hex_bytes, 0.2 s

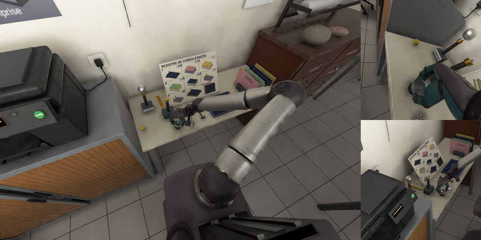R -17 734 476, 0 100 0, -95 0 32, 40, tips 15 17 124, 24 72 125, 7 73 125, -10 41 58, -21 41 53. Camera 777, 0 82 57, 100 0 0

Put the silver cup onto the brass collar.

8038007F1800800800BC880080080080080080080080080080280F7F37FC80D7E9
